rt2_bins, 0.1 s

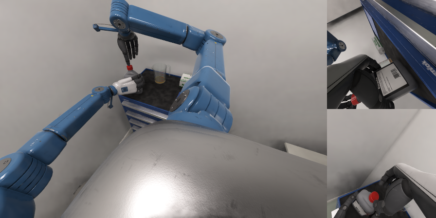R 588 -641 272, 3 0 -100, 58 -81 2, 56, tips 21 28 177, 30 105 178, 6 105 178, -18 106 173, -39 109 155. L 582 -631 106, 38 -90 -21, 92 39 1, 112, tips 22 2 176, 30 -132 178, 6 -132 178, -18 -132 173, -39 -130 154. Camera 88 -79 605, 26 -60 -76, -92 -40 0

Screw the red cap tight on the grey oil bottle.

0 127 129 127 129 131 142 150 128 128 128 128 128 128 128 128 128 128 128 128 128 128 128 128 128 128 128 128 128 73 128 115 128 128 133 129 128 130 128 128 131 128 128 128 128
